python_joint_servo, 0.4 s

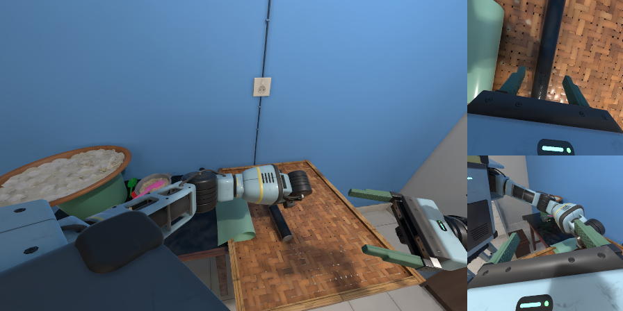R joints 64 23 -28 91 -58 82 -70, 465 -47 372, -32 95 -7, 93 32 20, 110. L joints 86 15 -76 66 -138 89 95, 631 159 111, 29 29 -91, 71 -70 0, 75. Torso joints 459. Camera 153 52 655, 67 49 -55, 59 -81 0
right.servo_j([1.118, 0.397, -0.484, 1.595, -1.017, 1.425, -1.224])
right.gripper.move(0.110)
left.servo_j([1.501, 0.266, -1.333, 1.156, -2.408, 1.548, 1.658])
left.gripper.move(0.075)
torso.move(0.459)

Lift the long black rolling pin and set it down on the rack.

right.servo_j([1.119, 0.396, -0.485, 1.594, -1.018, 1.425, -1.224])
left.servo_j([1.482, 0.267, -1.335, 1.127, -2.419, 1.507, 1.657])
